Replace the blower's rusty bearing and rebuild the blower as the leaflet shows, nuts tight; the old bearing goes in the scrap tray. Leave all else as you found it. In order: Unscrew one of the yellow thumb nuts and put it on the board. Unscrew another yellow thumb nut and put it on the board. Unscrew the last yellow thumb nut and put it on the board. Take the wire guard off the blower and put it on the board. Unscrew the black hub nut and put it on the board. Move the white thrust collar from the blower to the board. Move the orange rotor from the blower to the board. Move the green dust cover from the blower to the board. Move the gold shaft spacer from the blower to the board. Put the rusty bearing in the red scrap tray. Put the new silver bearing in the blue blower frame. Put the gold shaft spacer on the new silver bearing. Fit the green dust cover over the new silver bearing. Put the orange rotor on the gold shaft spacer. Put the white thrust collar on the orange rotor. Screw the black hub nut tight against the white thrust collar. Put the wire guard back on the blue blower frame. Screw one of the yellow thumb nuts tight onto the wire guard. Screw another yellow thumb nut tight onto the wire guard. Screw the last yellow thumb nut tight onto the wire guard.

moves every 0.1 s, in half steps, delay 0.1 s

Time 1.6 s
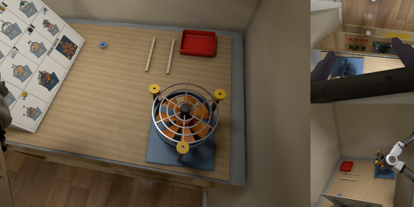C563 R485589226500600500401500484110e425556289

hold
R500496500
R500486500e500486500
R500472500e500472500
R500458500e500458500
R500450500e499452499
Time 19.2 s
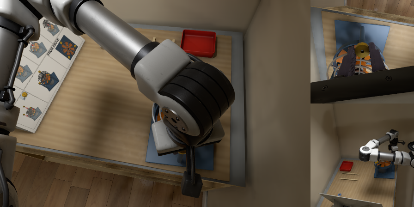C563 R511607274501600500409501458026e440547331

R500500500500376500500
R500500500498376501500
R500500500498374501500
R500500500498374501500
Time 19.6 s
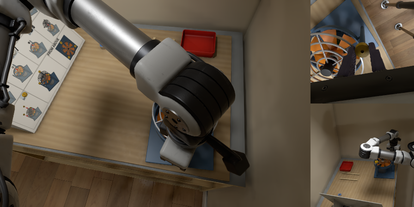C563 R511607274501600500474501404026e440540330

R500500500498376501500
R500500500498376501500
R500500500498376501500e498484494
R500500500498374501500e499506503
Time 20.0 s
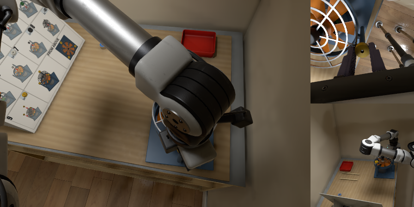C563 R511607275500600501557500418026e439533328

R500500500498374501500
R500500500500374500500e499510504
R500500500500376500500e499508503
R501502502500384500515
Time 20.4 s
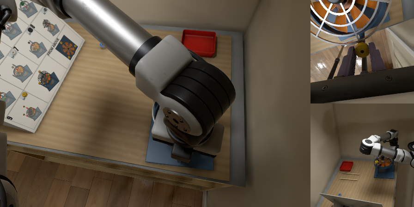C563 R511607274500600500600500491026e439535328

R500502500500424500509
R501502502500468500500
hold
hold
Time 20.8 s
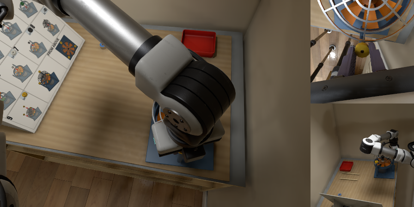C563 R511608275500600500597500525036e439532327

R500500500
hold
hold
hold
R500500500500500500504
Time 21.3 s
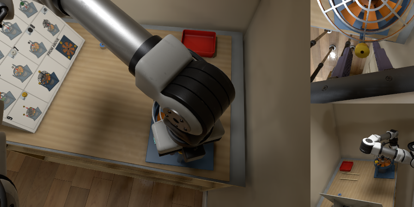C563 R511608275500600500597500525035e439532327

R500500500500508500500
R500500500500548500500
R500500500500592500500
R499500498500618500500e503544514
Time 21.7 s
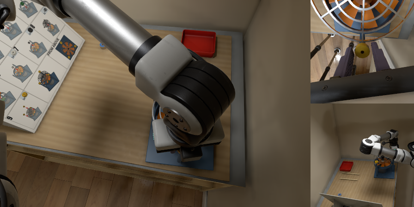C563 R511607275500600500600500494035e439535328

R499500498500624500500
R500502500500626500500
R500500500500624500500
R500500500500624500500
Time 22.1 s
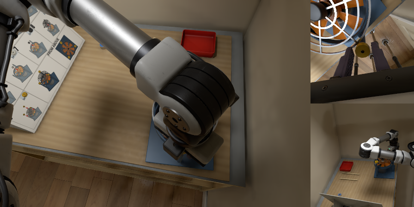C563 R511608275500600500559500420035e440543330

R500500500500624500500
R500500500500624500500e504538507
R500500500500624500500
R500500500500624500500
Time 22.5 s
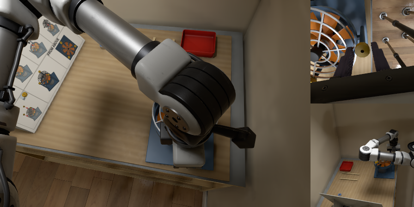C563 R511607275500600500477500403035e440550332

R501500502500626500500
R500500500500626500500
R500500500500624500500
R500500500500624500500
